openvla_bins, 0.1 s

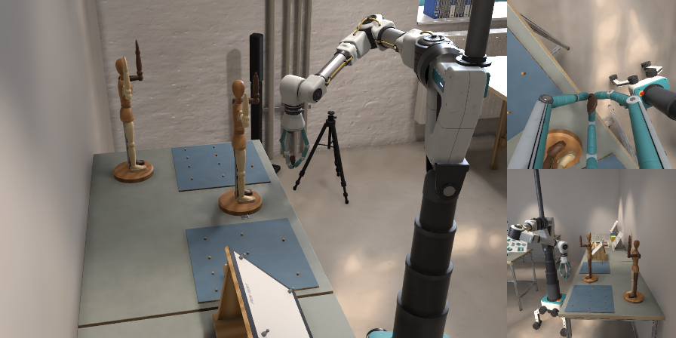R 138 -16 2124, 1 88 47, 59 38 -72, 11, tips 0 -12 199, 11 6 199, -10 6 199. Base. Camera 1050, 0 -88 -47

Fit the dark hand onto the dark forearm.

128 128 128 128 128 128 0 128 128 128 128 128 128 128 128 128 127 143 122
